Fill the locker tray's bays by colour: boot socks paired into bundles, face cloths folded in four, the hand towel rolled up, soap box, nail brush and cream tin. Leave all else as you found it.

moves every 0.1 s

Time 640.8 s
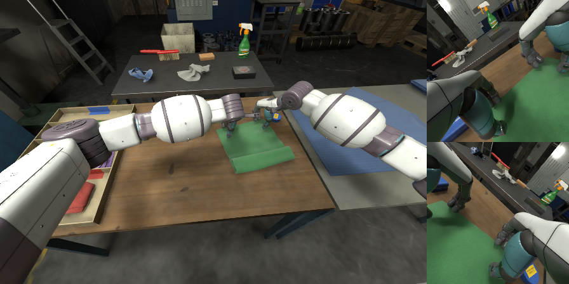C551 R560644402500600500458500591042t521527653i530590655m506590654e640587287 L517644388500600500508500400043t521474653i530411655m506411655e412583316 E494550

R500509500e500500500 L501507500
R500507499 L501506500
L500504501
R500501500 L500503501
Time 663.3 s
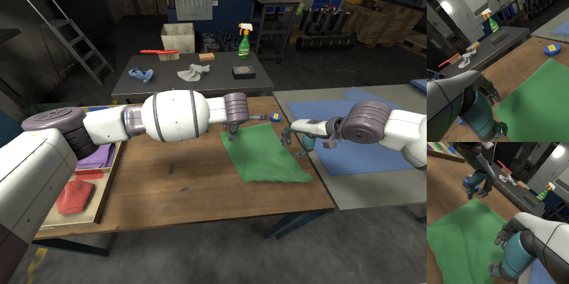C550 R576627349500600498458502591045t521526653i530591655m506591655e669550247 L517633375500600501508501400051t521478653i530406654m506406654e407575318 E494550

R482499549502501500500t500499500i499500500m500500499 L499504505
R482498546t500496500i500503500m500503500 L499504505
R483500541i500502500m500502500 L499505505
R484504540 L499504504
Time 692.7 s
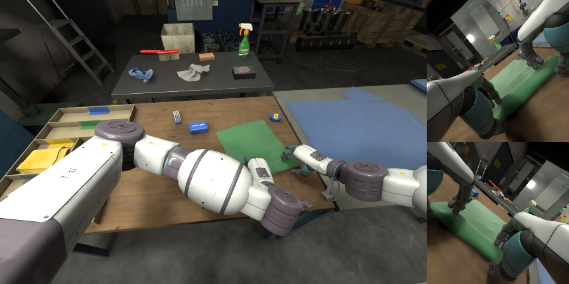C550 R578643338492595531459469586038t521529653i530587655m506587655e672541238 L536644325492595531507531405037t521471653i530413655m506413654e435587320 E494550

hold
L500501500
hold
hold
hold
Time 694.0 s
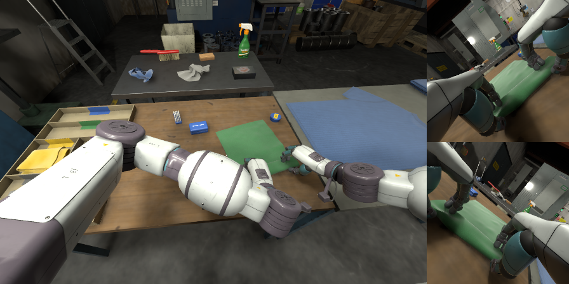C550 R578645339491594533460466585024t522535653i530580654m506579655e671543239 L536645325491594533506534406024t522465653i530421655m506420655e435587320 E494550

Rt500503500i500496500m500496500 Lt500495500i500504500m500505500
R499501501502500500500t500503500i500496500m500495500 L500500501502500500500t500496500i500505500m500505500
R499501500502500501500t500503501i500496501 L500500501502500500500t499495500m500504500
R499500500503500501500t500504500i500496500m500496499 L500501501502500501500t499495500i500504500m500505500
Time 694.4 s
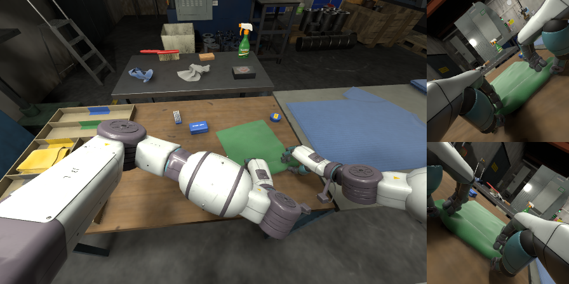C550 R578645339490593535460464584017t521538653i530576655m506574655e671543239 L536645326491593536506536407013t521459653i530427655m506426655e436587320 E494550

Rt500504500i500494500m500496500 L500501501502500501500t500495500i500503500
R500501501502500500500t500505500i500493500m500495500 L500501501503500501500t501494498i500506498m500503499e505496503
R500501501502500501500t500505500i500494500m500495500 Lt502483494i499513495m500506497e508488506
R500501501503500501500t500505500i500492500m500494500 L500500501502500500500t502475490i499518493m501509496e510482509
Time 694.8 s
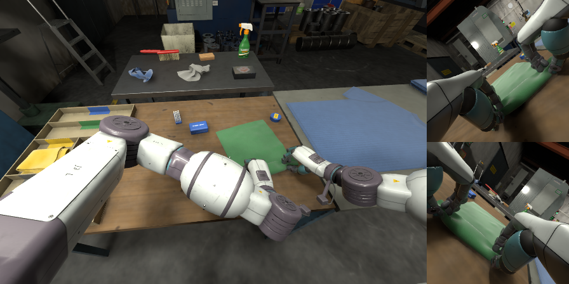C550 R578645340490592538461461583008t522541654i530570656m506569655e671544239 L536645326490592539506539408003t522454652i529432654m506430654e438585321 E494550

R500501501t500507499i500492499m500494499 Lt502475490i499517493m501509496e507485506
Rt499507499i500491498m500494499
Rt500504499i500495498
Rt501515496i499488496m500495498
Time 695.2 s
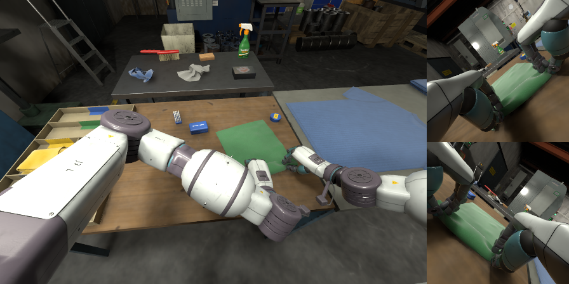C550 R578645340489591540461460583004t522541654i530566656m506566656e671544239 L536645326490591539506540409001t522453652i528432654m506432653e440581323 E494550

Rt502526491i499481493m501491495 Lt503475490
Rt503533487i499477490m501489494
hold
hold
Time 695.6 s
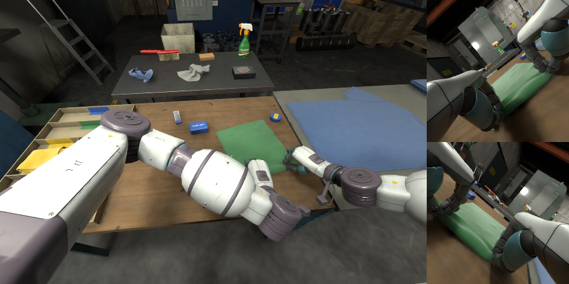C550 R577645340489591540461460583001t520543654i527565655m506565655e671544239 L536645326490591539506540409001t522453652i528432654m506432653e440581323 E494550

Li501517493
hold
hold
R501501502497500499500 L499499501498500500500
R501500503495500498500 L499497502495500499500m500507497
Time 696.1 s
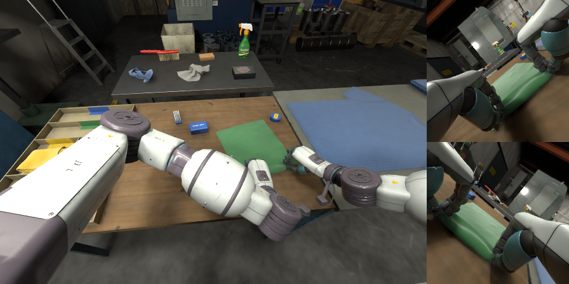C550 R577645340490592538461461583001t520543654i526565655m506565655e671544239 L536645326490592539506539408001t523453652i530432654m506432653e439581323 E494550

R501497505491500497500 L499495504492500498500
R500495507489500497500 L498494505489500497500
R498494508487500496500 L498493506487500497500
R497494508487500496500 L497493506487500497500e480496499
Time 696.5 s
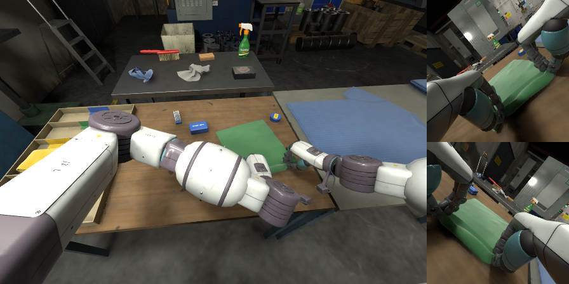C550 R577643342493597525459474588001t520543654i526565655m506564655e671545240 L536643328493596526507526404001t523453652i530432654m506433653e433581322 E494550

R498494506489499497500i502478491 L498494505489500497500e485496499
R499495504492499498500 L498495504492500498500t502474490e488497499
L499497502495500498500i499517493e493499499
R500499501498500499500m501490495 L500498501
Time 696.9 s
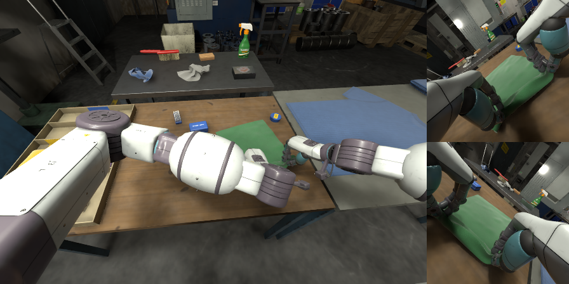C551 R577642343496599514458486590000t522543654i531563655m506564654e670547242 L535641329496599514508514401001t523453653i531432654m506433653e428580322 E494550

Li498518493m500507497
R500499500
hold
Lt503473489
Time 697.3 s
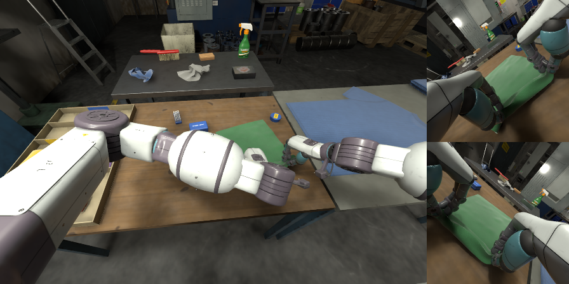C551 R577641343497599513458487590000t522543654i531563655m506563654e670547242 L535640329497599513508514401000t522454653i529432654m506434653e428580322 E494550

Lt503473489
R500499502498500499500 L499499501498500500500
R500497504495500499500 L499498503495500499500
R499495506492501498500 L499497506491500498500i500518492
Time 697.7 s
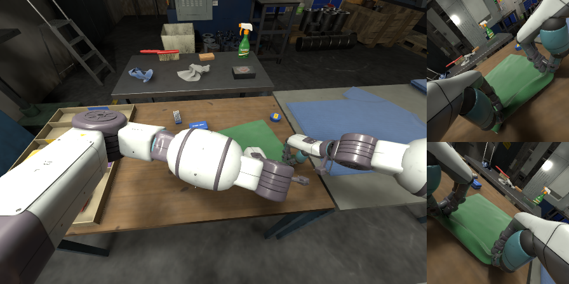C550 R577640344497600509458491590000t522543654i531563655m506563654e670548243 L535640329497600509508509401000t522454653i529432654m506434653e427580322 E494550

R498493507489501497500 L499497508488500497500
R497493507486500496500 L498497510486499496500
R497493508485500496500 L497497510485500496500e483499496
R496495508485500496500i498480491 L497497510485500496500e484499496
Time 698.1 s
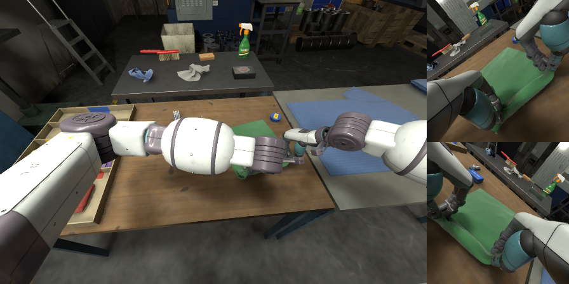C551 R576638346502599490459510591000t522543654i531562655m506563654e668555249 L535639332502599490508490401000t522454653i528433654m506434653e421580320 E494550

R497498508485500495500 L498498510486500495500e486500496
R498500508485499495500 L498500510486500495500
R497500509486500496500 L497500511486500496500
R497500510486500496500 L497500511485500496500
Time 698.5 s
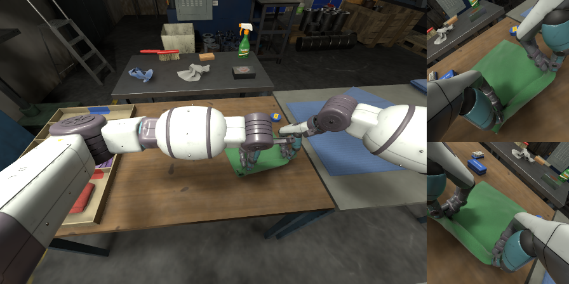C551 R575638348507595471459530586000t521543654i528563655m506563654e663564260 L534639335507595470507470405000t522454653i528433654m506434653e416581319 E494550

R497501509486500496500e483517531 L498502510485500496500
R497502509485500495500 L498503510486500496500
R497503510486500495500 L497504510486500496500
R497504509488500496500 L497504509488499496500
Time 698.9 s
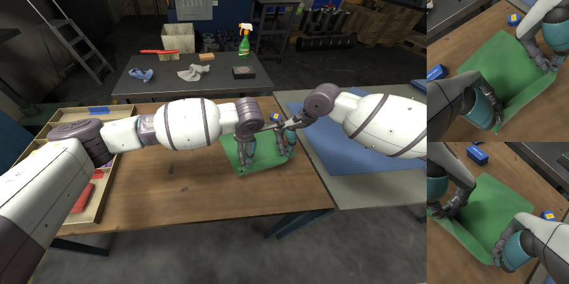C551 R574638351513587452462548579000t521543654i528563655m506562654e657571271 L533639338512587452505451413000t522454653i528433654m506435653e415583317 E494550

R498504507490500497500 L497503507491499497500t503472489i501517493
R499503503494500498500 L499501503495500498500
R500501501 Lm501506498
Li498517493
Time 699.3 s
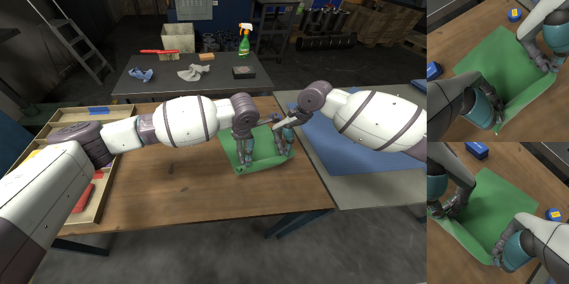C551 R574639352514583446463555575000t521543654i528563655m506562654e653574277 L533640340514583446504445416000t523454653i531434654m506435653e414585316 E494550

hold
Li498518493
Lt502471488
Rt504532488 Lm500506497
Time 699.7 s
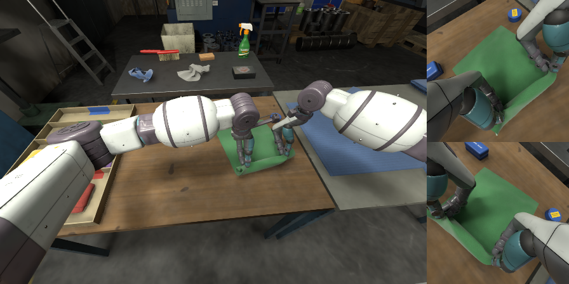C551 R574639352514583446463555575000t521543654i528563655m506562654e653574277 L533640340514583446504445416000t522455653i529434654m506436653e414585316 E494550

R500498499503500501500t502524492i501488495m500497498 Lt503470488
R501497498507499502500t501513497i501501500m500502500
R501496498512499503500t500502499i501511501m500509500
R501496497514500504500t500505499i500506500m500504500 L500500500i500518492
